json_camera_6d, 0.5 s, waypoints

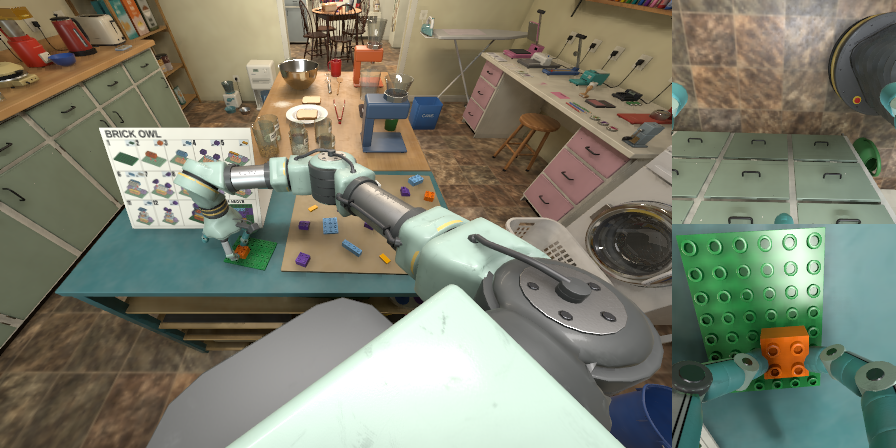R -287 70 645, -1 68 73, -71 51 -48, 78, tips 0 -19 147, 19 11 148, -86 50 137. L -539 232 247, 0 64 77, 85 -41 34, 142, tips 0 82 147, 71 -41 147, -71 -41 147. Base. Head -32 50. Camera 1435, 0 -64 -77
{"right": {"position": [-0.287, 0.070, 0.645], "rotation": [0.699, 0.528, -0.482, -0.715, 0.505, -0.483], "gripper": 0.078, "thumb": [0.000, -0.019, 0.147], "index": [0.019, 0.011, 0.148], "middle": [-0.086, 0.050, 0.137]}, "left": {"position": [-0.539, 0.232, 0.247], "rotation": [-0.529, -0.652, 0.543, 0.849, -0.405, 0.340], "gripper": 0.142, "thumb": [0.000, 0.082, 0.147], "index": [0.071, -0.041, 0.147], "middle": [-0.071, -0.041, 0.147]}, "base": [0.000, 0.000, 0.000], "head": [-0.557, 0.873]}

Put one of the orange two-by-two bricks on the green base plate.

{"right": {"position": [-0.286, 0.071, 0.647], "rotation": [0.700, 0.528, -0.481, -0.714, 0.506, -0.484], "gripper": 0.063, "thumb": [0.000, -0.012, 0.144], "index": [0.009, -0.002, 0.141], "middle": [-0.086, 0.049, 0.137]}, "left": {"position": [-0.539, 0.232, 0.247], "rotation": [-0.529, -0.651, 0.544, 0.849, -0.405, 0.340], "gripper": 0.142, "thumb": [0.000, 0.082, 0.147], "index": [0.071, -0.041, 0.147], "middle": [-0.071, -0.041, 0.147]}, "base": [0.000, 0.000, 0.001], "head": [-0.556, 0.873]}
